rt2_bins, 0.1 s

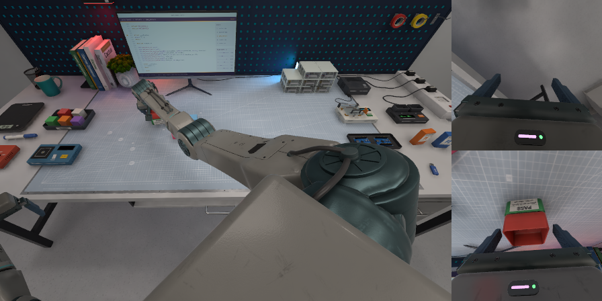R 885 -374 57, 43 -30 -85, 58 82 0, 110. L 724 240 35, 0 0 -100, 0 100 0, 110. Camera 110 -56 646, 45 -47 -76, -72 -70 0

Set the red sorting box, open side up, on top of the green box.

0 127 128 140 128 128 128 0 128 128 128 128 128 128 0
